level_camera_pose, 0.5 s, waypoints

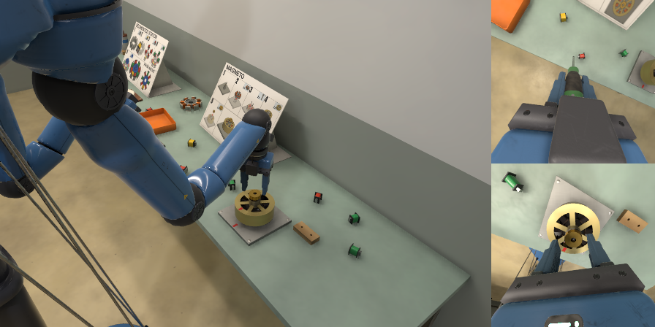R 33 707 851, 0 100 0, 96 0 -29, 52. L -333 594 1028, 34 85 40, 77 0 -64, 30. Base. Camera 836, 0 59 81, 100 -1 0
R508677463500600500596500471052 L417649507534585540577500436030 B500500500

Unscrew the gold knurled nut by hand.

R508683463500600500596500471062 L417649507534585540577500436000
